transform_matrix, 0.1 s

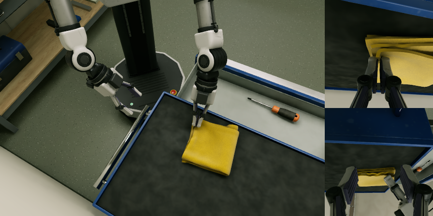R 653 -130 1055, 36 48 -80, -80 60 0, 60. L 760 60 1002, 44 -31 -84, 57 82 0, 2. Camera 1087 -117 1766, -47 9 -88, 28 96 -5
right matrix: -0.481 -0.799 0.362 0.653 -0.640 0.602 0.478 -0.130 -0.600 -0.002 -0.800 1.055; gripper: 0.060
left matrix: -0.694 0.571 0.439 0.760 0.482 0.821 -0.305 0.060 -0.535 0.000 -0.845 1.002; gripper: 0.002

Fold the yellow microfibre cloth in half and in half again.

right matrix: -0.481 -0.799 0.362 0.653 -0.640 0.602 0.479 -0.130 -0.600 -0.001 -0.800 1.055
left matrix: -0.688 0.573 0.445 0.756 0.492 0.819 -0.293 0.056 -0.533 0.017 -0.846 0.999; gripper: 0.001
